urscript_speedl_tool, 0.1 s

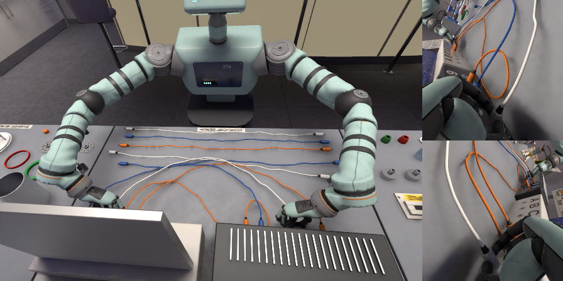R -330 597 237, -3 94 -35, 100 0 -9, 3, tips 15 27 91, 15 49 91, 5 37 53. L 181 596 194, -5 96 -28, 99 1 -14, 3, tips 15 -27 91, 15 -48 92, 5 -37 53. Base. Camera 634, -4 75 65, 100 6 0

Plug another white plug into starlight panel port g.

speedl(in_tool([0.000, 0.000, 0.000, 0.00, 0.00, 0.00]), a=5) # right
rq_move(255) # right
set_thumb([0.000, 0.000, 0.000]) # right
set_index([0.000, 0.000, 0.000]) # right
set_middle([0.000, 0.000, 0.000]) # right
speedl(in_tool([-0.007, 0.001, -0.001, 0.00, 0.00, 0.00]), a=5) # left
rq_move(255) # left
set_thumb([0.000, 0.000, 0.000]) # left
set_index([0.000, 0.000, 0.000]) # left
set_middle([0.000, 0.000, 0.000]) # left
set_base([0.000, 0.000, 0.00])
